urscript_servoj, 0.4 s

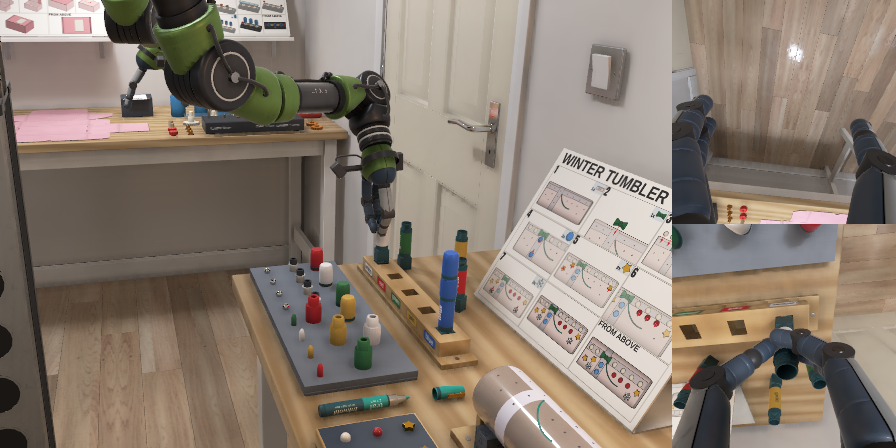R joints -25 19 66 -36 -101 -61, 539 -75 93, 7 1 -100, 7 100 2, 4, tips 0 -15 144, 12 -4 142, -12 17 146. L joints 65 31 64 -38 -110 -74, 253 741 198, 0 0 -100, -100 0 0, 126, tips 0 75 145, 12 -74 147, -12 -74 147. Torso joints 802. Base. Camera 22 -1178 519, 34 88 -33, 93 -36 2
servoj([-0.4413, 0.3272, 1.1570, -0.6224, -1.7638, -1.0670]) # right
rq_move(246) # right
set_thumb([0.000, -0.015, 0.144]) # right
set_index([0.012, -0.004, 0.142]) # right
set_middle([-0.012, 0.017, 0.146]) # right
servoj([1.1341, 0.5480, 1.1197, -0.6692, -1.9231, -1.2898]) # left
rq_move(0) # left
set_thumb([0.000, 0.075, 0.145]) # left
set_index([0.012, -0.074, 0.147]) # left
set_middle([-0.012, -0.074, 0.147]) # left
set_torso([0.802])
set_base([0.000, 0.000, 0.0000])

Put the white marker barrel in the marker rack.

servoj([-0.4433, 0.3374, 1.1357, -0.6208, -1.7556, -1.0590]) # right
rq_move(255) # right
set_thumb([0.000, -0.005, 0.140]) # right
set_index([0.012, -0.005, 0.141]) # right
set_middle([-0.012, -0.001, 0.138]) # right
